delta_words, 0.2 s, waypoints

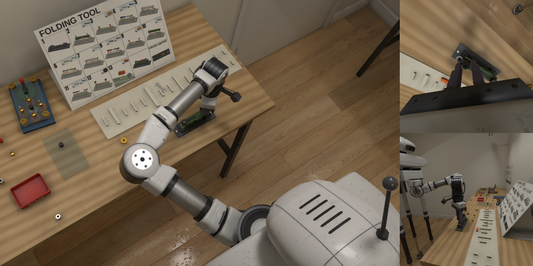R 143 1227 681, 0 100 0, -13 0 -99, 22. Base. Camera 2143, 9 90 43, 100 -10 0

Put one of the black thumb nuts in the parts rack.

R away 1 cw 28 B500500500
